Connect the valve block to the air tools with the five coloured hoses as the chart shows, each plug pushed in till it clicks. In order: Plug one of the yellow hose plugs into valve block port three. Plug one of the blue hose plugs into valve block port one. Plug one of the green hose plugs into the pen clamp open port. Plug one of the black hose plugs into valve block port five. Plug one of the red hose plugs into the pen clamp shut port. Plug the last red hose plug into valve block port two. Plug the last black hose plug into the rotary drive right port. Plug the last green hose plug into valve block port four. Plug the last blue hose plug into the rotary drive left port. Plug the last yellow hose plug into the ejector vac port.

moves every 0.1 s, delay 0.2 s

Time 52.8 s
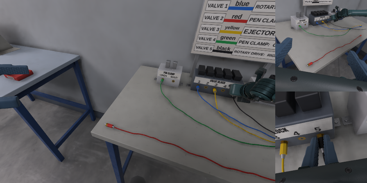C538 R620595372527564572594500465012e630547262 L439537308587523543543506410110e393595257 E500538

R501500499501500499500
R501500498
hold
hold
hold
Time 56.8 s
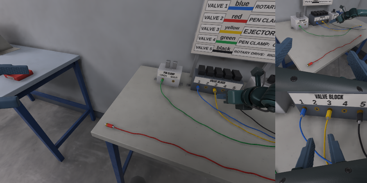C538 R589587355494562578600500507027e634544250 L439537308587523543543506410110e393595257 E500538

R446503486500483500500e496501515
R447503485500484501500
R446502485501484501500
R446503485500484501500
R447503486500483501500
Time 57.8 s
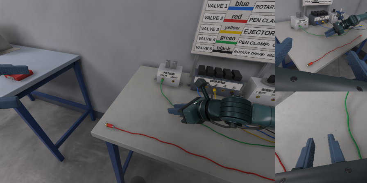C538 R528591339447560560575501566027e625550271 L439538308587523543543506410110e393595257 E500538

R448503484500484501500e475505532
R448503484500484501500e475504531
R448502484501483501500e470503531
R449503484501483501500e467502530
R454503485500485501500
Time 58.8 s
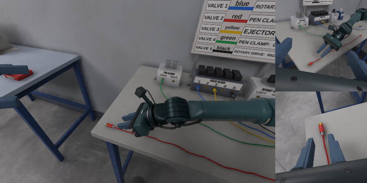C538 R486593327426560531538500592027e600554297 L439537308587523543543506410110e393595257 E500538

hold
R492506505500499500500
R483512509500498501500
R478516511
R478517511500499500500e478508510
R482516508500499500500e481506508
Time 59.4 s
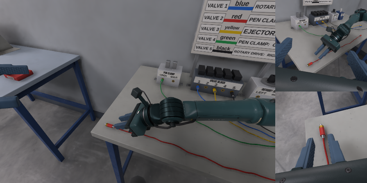C538 R481596329425559529537500593027e595557300 L439537308587523543543506410110e393595257 E500538

R488513506
R494508503
hold
hold
R501499500500500500473
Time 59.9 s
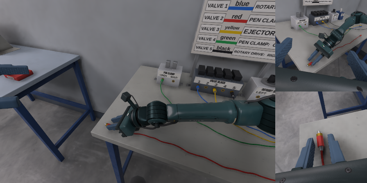C538 R474603333425559528536500593027e588560303 L439538308587523543543506410110e393595257 E500538

R501500500
hold
hold
hold
hold
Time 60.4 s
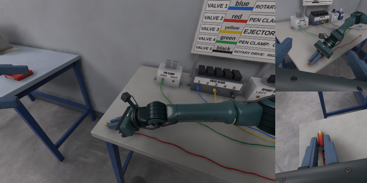C538 R474603333425559529536500593012e588559303 L439538308587523543543506410110e393595257 E500538

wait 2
R501486502500505500500
R505473505500510500500
R514471513500514500500e508493498
R521477519500516500500
R521487519500517499500
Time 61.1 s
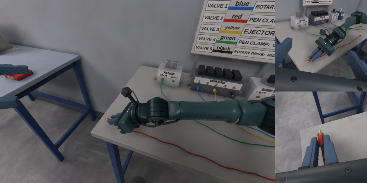C538 R477595335429559538547500588012e590559302 L439538308587523543543506410110e393595257 E500538

R519496515500517499500
R524499519500518500500
R532499524500518500500
R535499527500518500500e511499494
R536500527500518500500
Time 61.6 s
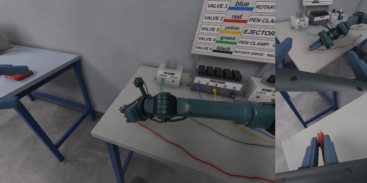C538 R491591345445559559573500568012e595561299 L439538308587523543543506410110e393595257 E500538

R536500527500518499500
R536500527500518499500
R536500526500518499500
R536500526500519500500e506498497
R536499526500518500500
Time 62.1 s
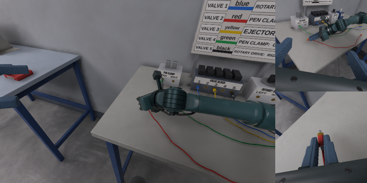C538 R511590359467559573591500541012e600561296 L439537308587523543543506410110e393595257 E500538

R537499526500518499500
R537499526500518499500
R536499525500518499500
R535500523500518500500
R532499522500518500500
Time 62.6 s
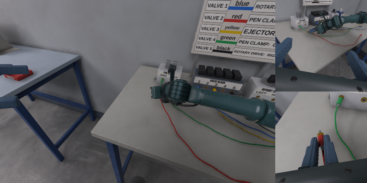C538 R530590373494560580600500508012e601560295 L439537308587523543543506410110e393595257 E500538

R527500518500518499500e492497506
R521501515501517499500
R520506520501515500500
R522510527500512500500
R518511525500510500500
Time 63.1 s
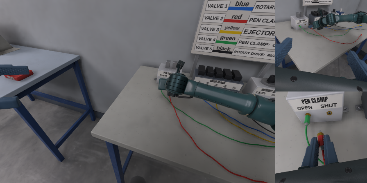C538 R545590383519559579597500476012e597561298 L439538308587523543543506410110e393595257 E500538

R511509518500508500500
R505506510500505499500
hold
hold
hold
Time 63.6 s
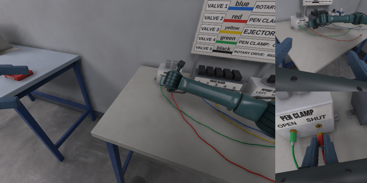C538 R551594392529559575593499464012e591562301 L439538308587523543543506410110e393595257 E500538

R500499501
R500499503
R501499505
R501500506
R502500506
R502500505
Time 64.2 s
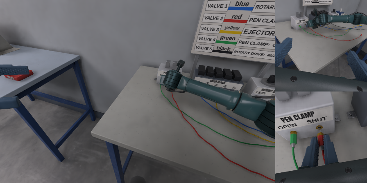C538 R551594393529559575594499465012e590561301 L439538308587523543543506410110e393595257 E500538

R502500505
R502500506
R503500507
R503500508
R504500509
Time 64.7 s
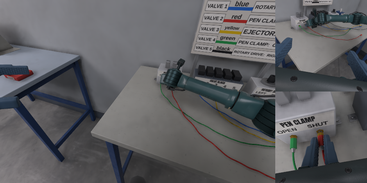C538 R552594395529560575594499465012e589561302 L439538308587523543543506410110e393595257 E500538

R504500510
R504500508
R500501501500500500500
R501500500501500500500
hold
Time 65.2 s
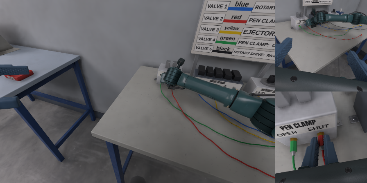C538 R552594397528561574594499465012e589561303 L439538308587523543543506410110e393595257 E500538

hold
R500500501
hold
R500500501501500500500
R500500500
R500500498e503496500
Re502494501
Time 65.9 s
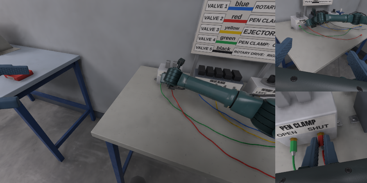C538 R552594397528560575594500465012e589561302 L439538308587523543543506410110e393595257 E500538

hold
hold
hold
R500500498500500500515
hold
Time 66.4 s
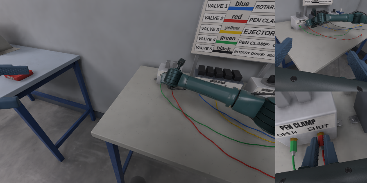C538 R552594396528559576594500465012e590560302 L439538308587523543543506410110e393595257 E500538

hold
hold
R499497496
R496490488
R494481478
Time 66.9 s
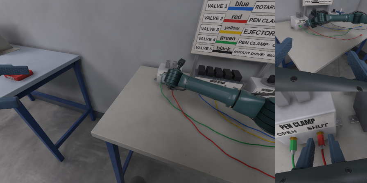C538 R552594396528559576594500465027e590560302 L439538308587523543543506410110e393595257 E500538

R495474469
R499470465500499500500 L500500500500500500460
R503470467500496500500 L501500500500500500460
R507472470500493500500 L502500500500501501460
R510474473500489500500 L503500501500501501460
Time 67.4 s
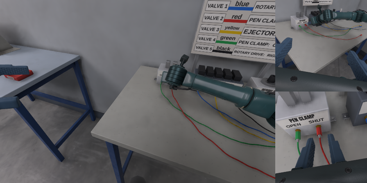C538 R550582381527559576594500467027e599555298 L439538308587523543543506410104e393595257 E500538

R512473473501486500540 L503500501500501501460
R514471470501486500540 L503500501500501500460
R516468467501487500540 L503500501501501500460
R517467466501487500536 L503501501501501501463
R517467466501487500500 L503501500
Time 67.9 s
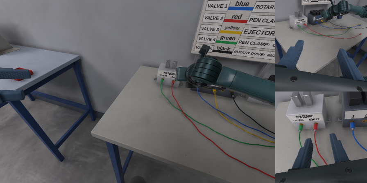C538 R556567365510558581599500488043e617549283 L440538308588524541541506409059e393595258 E500538

R517467466500487500500 L503500500
R517466466500486500500 L502500501
R517466467501486500500 L502500501500501501500
R516469469501488500500
R512476475500491500500
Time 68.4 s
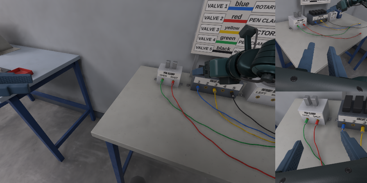C538 R565550347490557582599500512075e631541260 L442538308588524541540507409027e392594258 E500538

R508483483500493500500
R504492492
hold
hold
hold
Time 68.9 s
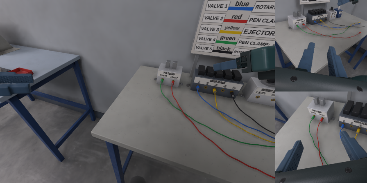C538 R569541337480556580597500525075e634539249 L442538308588525540540508408027e392594259 E500538

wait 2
B500498499
B500495498
B499491496
B499488495
B499486493
B499483492
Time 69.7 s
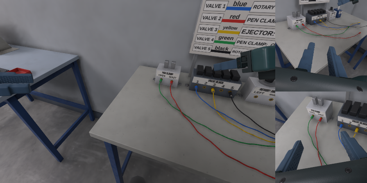C538 R569541337480556580597500525075e635539248 L442538308588525540540507408027e393594259 E500538

B498480491
B498478490
B498475489
B498473488
B498471487
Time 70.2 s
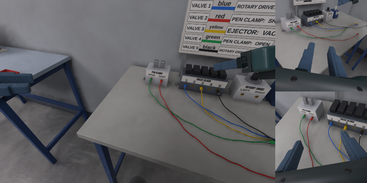C538 R569541337480556580597500525075e635539248 L442538309588525540540508408027e394594259 E500538

B498469485
B497466485
B497465484
B497464484
B497463483
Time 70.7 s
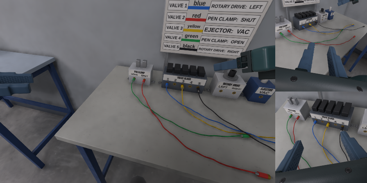C538 R569541337480556580597500525075e636539248 L442538308588525540540507408027e395594259 E500538

B497462483
B497461482
B497460482
B497460482
B496460482
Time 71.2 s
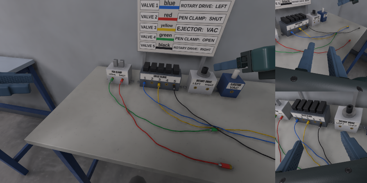C538 R569541337480556580597500525075e636539248 L442538308588525540540508408027e395594259 E500538

B496460482
B497461482
B497462482
B497462483
B497463483
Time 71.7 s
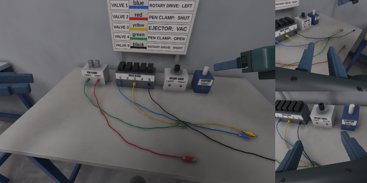C538 R569541337480556580597500525075e636539248 L442538308588525540540508408027e394594259 E500538

B497465484
B497467485
B498468486
B498470486
B498472487
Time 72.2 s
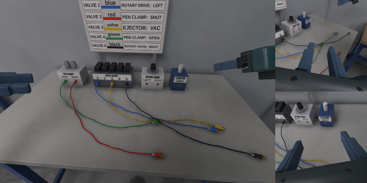C538 R569541337480556580597500525075e636539248 L442538309588525540540508408027e394594259 E500538

B498474488
B498476490
B498479491
B499482492
B499485493
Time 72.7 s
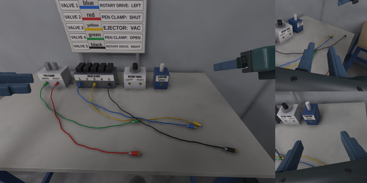C538 R569541337480556580597500525075e634539249 L442538308588525540540508408027e392594259 E500538

B499488494
B499491496
B500494497
hold
hold
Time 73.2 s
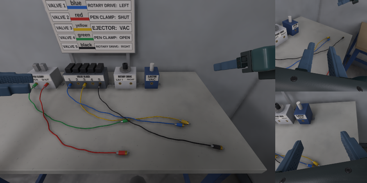C538 R569541337480556580597500525075e634539249 L442538309588525540540508408027e392594259 E500538

hold
hold
hold
hold
L501500500
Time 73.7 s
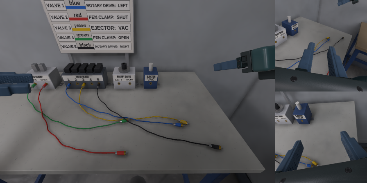C538 R569541337480556580597500525075e634539249 L442538308588525540540508408027e392594259 E500538

L504500501500501501500
L508500502501503501500
L512500502501504502500e496495504
L516500503501505503500e494492504
L519501503502506503500e494491506
L522502503502507503500e495491507
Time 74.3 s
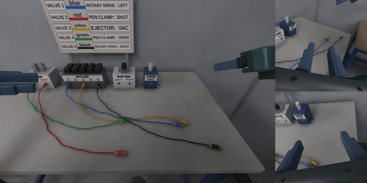C538 R569541337480556580597500525075e634539249 L446538309589527537535509407027e391592260 E500538

L524504502501508504500e493489507
L526506502501508505500e492486507
L528509501501508505500e492486508
L529512501501508505500e492485507
L528516500500508506500e491484507
